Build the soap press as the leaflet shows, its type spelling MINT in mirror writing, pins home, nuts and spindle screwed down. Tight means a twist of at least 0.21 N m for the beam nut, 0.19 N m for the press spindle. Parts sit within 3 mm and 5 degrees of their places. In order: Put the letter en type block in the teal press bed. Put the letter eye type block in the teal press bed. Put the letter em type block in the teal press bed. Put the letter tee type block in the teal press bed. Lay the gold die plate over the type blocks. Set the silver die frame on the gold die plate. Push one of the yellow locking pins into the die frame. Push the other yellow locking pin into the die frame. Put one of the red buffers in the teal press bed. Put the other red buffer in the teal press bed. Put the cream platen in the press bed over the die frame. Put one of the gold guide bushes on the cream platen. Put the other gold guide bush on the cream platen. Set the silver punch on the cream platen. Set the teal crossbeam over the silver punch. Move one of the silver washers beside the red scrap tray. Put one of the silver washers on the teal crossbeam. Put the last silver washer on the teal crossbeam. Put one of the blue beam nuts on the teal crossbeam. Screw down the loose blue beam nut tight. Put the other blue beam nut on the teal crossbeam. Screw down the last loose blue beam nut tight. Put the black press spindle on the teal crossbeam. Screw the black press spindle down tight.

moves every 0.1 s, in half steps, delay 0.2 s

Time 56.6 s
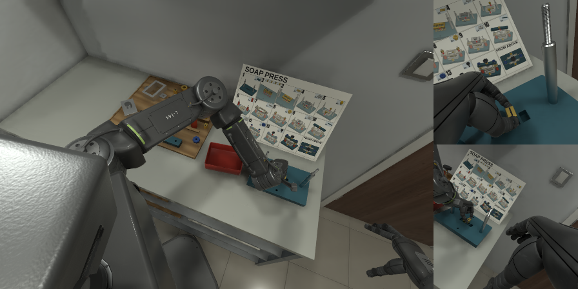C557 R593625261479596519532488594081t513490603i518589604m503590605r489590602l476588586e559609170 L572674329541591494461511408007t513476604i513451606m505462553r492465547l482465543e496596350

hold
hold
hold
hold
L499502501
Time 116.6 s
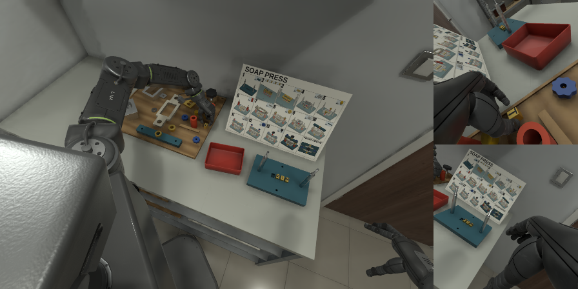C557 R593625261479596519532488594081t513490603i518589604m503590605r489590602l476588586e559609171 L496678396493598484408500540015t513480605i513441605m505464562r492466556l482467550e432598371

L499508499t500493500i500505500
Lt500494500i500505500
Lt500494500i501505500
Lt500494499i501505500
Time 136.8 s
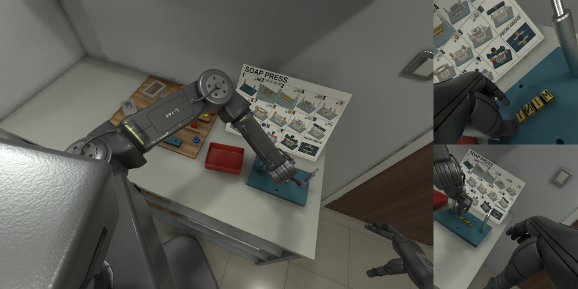C557 R593625261479596519532488594081t513490603i518589604m503590605r489590602l476588586e559610170 L563672333500600499462500408015t512480604i513442605m505464562r492467555l482467550e499588347

hold
Lt500503501i500495501m500500504
Lt500512502i501488502m499498517
Lt500522501i503480501m498476537
Lt501525498i505479499m497454537
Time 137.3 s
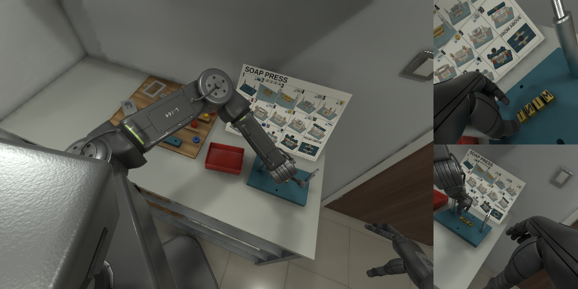C557 R593625261479596519532488594081t513490603i518589604m503590605r489590602l476588586e559610170 L563671333500600499462500408018t512482605i513439606m505464565r492467555l482467550e499588347

Lt501518497i505484498m501456523
Li504491498m502470506
Lt500504499i503495499m502486500
Lm501493499
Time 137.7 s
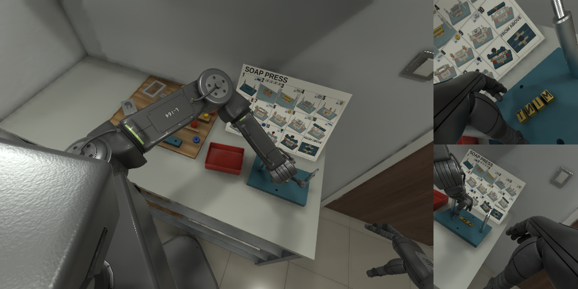C557 R593625261479596519532488594081t513490603i518589604m503590605r489590602l476588586e559610170 L564671333500600499462500408078t513508604i518414605m504421606r492467555l482467550e499588347

L499494501
L500478503500498500500
L500456508500496500500i500499500e500466497
L504430527500494500500e492438500
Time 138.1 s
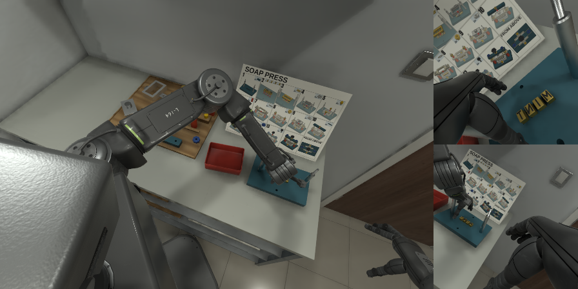C557 R593625261479596519532488594081t513490603i518589604m503590605r489590602l476588586e559610170 L564671333500600499462500408081t513510603i520412605m505411605r492467555l482467550e499588347

L506410550500492500500e484436507
L505406581500488500500e470440518
L499412606500484500500
L487432626500482500500
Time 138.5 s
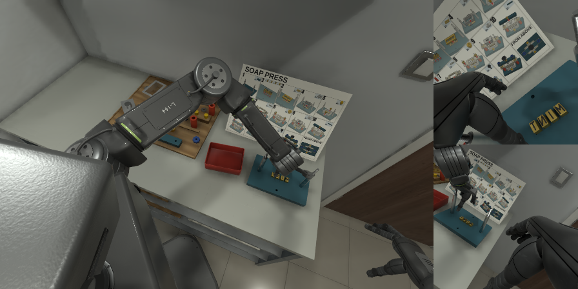C557 R593625261479596519532488594081t513490603i518589604m503590605r489590602l476588586e559610170 L565661338500600499465500406081t513510603i520412605m505411605r492467555l482467550e498581348

L474450632500480500500t500498501i500503501m500504501
L456470633500478500500t500492501i500508500m500509500e445494541
L436484627501476501500t500488501i500512500m500513500e440496541
L417498618501474501500t500489501i500510500m500510500e435500542
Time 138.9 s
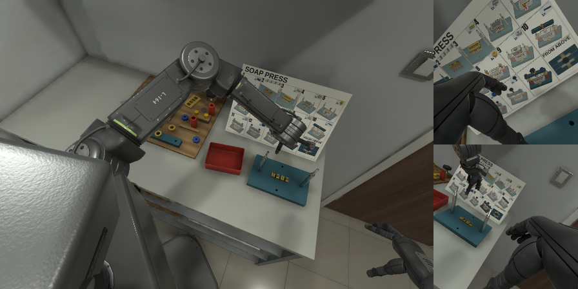C557 R593625261479596519532488594081t513490603i518589604m503590605r489590602l476588586e559610170 L563650357500600499474499404081t513509604i520414605m505413605r492467555l482467550e491575353

L403508607501472501500i500503500e428506544
L390516596501472499500t500496499i500502500e423508543
L386520589500470500500t500505499i500503500m500502500e417510540
L379524582500470500500t499504499i500501500m500501500e418512536
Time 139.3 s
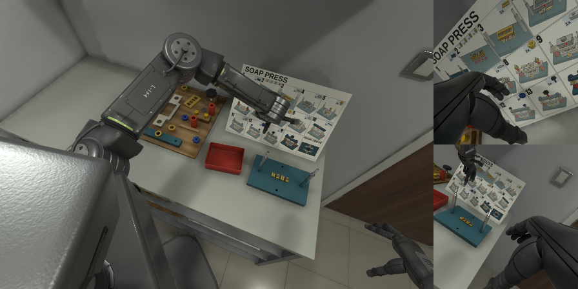C557 R593625261479596519532488594081t513490603i518589604m503590605r489590602l476588586e559610170 L551650375500600499487499401059t513496606i520425606m505424605r492467555l482467550e480575360

L378524578501468501500t500502500e419512531
L378526575501466501500t500493500i500502500m500503500e420514526
L379528576501464501500t500500499i500499500m500499500e424520522
L379528576500462500500t500498500m500499500e427524519
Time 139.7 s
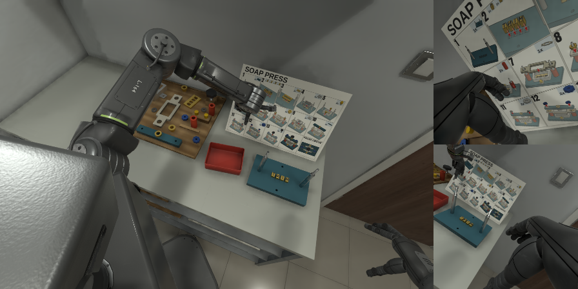C557 R593625261479596519532488594081t513490603i518589604m503590605r489590602l476588586e559610170 L533654389500600500504500400061t513500605i520426606m505426605r492467555l482467550e466576367

L378530578500460500500e429522515
L381530581500456500500
L383532581501454501500t500499500
L389532584501452501500
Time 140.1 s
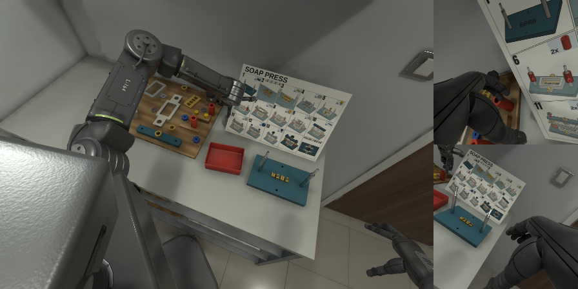C557 R593625261479596519532488594081t513490603i518589604m503590605r489590602l476588586e559610171 L515658401501600500524499403059t513497605i520425606m505425605r492467555l482467550e454579370

L393532585501450501500
L395532587501450501500
L399532585501448501500
L405536583501450501500
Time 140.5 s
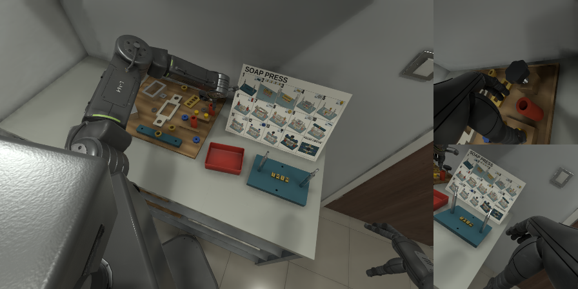C557 R593625261479596519532488594081t513490603i518589604m503590605r489590602l476588586e559610171 L498663415500600500548500412058t513496605i520425606m505425605r492467555l482467550e446583372

L415540579500452500500
L429546568500456500500
L445550555501464501500e538556497
L462548536501474501500e538552497
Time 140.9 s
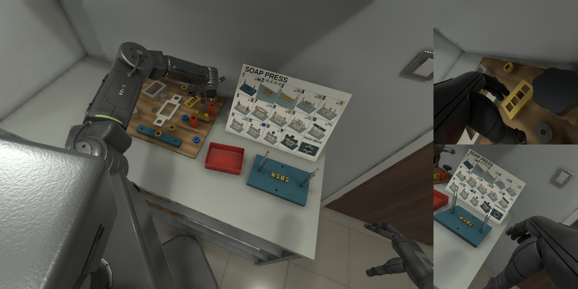C557 R593625261479596519532488594081t513490603i518589604m503590605r489590602l476588586e559610171 L484670428500600499570499428058t513496605i520425606m505425605r492467555l482467550e445588372

L478540521503484500500
L490526507
L496514501
L497504497
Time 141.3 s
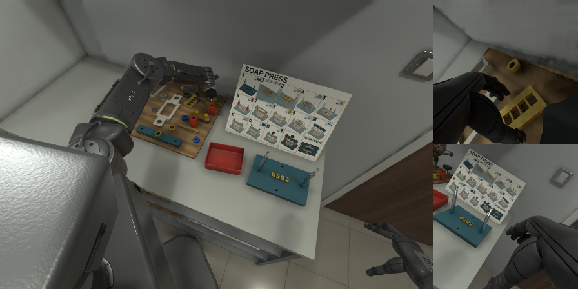C557 R593625261479596519532488594081t513490603i518589604m503590605r489590602l476588586e559610171 L478677434500600499579500439058t513496605i520425606m505425605r492467555l482467550e450595371

hold
hold
hold
L499498499500498500500
hold
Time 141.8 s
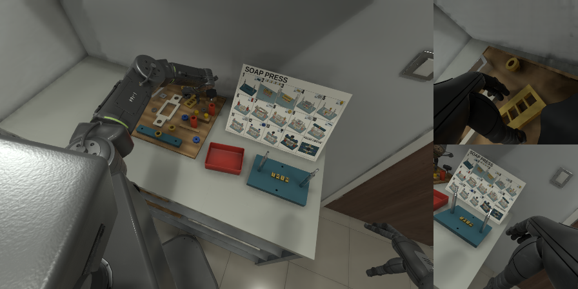C557 R593625261479596519532488594081t513490603i518589604m503590605r489590602l476588586e559610171 L478678434500600500580500440058t513496605i520425606m505425605r492467555l482467550e451597371

L498508507
L498516513500500500500
L497524514
L497524508t500499500i500502500m500503500
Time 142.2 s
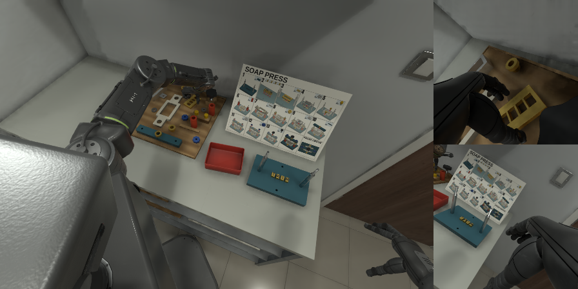C557 R593625261479596519532488594081t513490603i518589604m503590605r489590602l476588586e559610171 L478679435500600500580500440058t513496605i520425606m505425605r492467555l482467550e451597371

L497518503t500493500i500508500m500508500
L499510499t500490500i500511500m500512500
Lt500490500i500511500m500511500
Lt500502500i499500500m500501500
